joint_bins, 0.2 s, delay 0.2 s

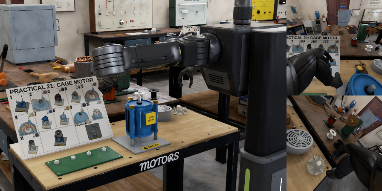R joints 69 49 -81 79 69 -45 15, 631 -254 918, 0 0 -100, 94 34 0, 40, tips 12 13 104, 20 65 105, 5 65 105, -8 34 56, -18 33 50. L joints 94 90 -112 126 49 -27 92, 474 285 1007, 22 -61 -77, -94 -34 0, 22, tips 14 -15 91, 13 -64 91, 5 -37 62, -9 -33 55, -18 -33 50. Torso joints 761. Base. Camera -845 1056 1412, 79 -55 -27, -57 -82 -1

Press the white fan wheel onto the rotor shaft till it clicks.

120 116 129 107 132 138 116 128 128 128 128 128 128 128 128 128 128 128 128 128 128 128 128 128 128 128 128 128 128 128 70 128 128 128 128 128 128 128 128 128 128 128 128 128 128 128 128 128 128 128
